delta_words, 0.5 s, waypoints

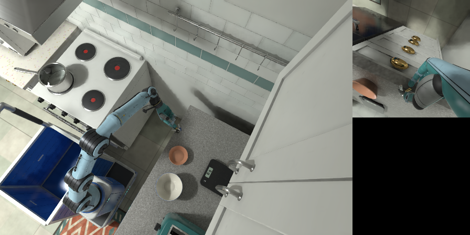R -7 1262 355, 72 0 -70, 0 100 0, 7, tips 18 38 148, 19 74 149, 7 52 88, -12 48 78, -26 46 71. Camera 2174, 0 95 31, 100 0 0

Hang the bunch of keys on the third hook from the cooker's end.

R right 0 close 7t500507501i501494501m500500501r500500501l501500500
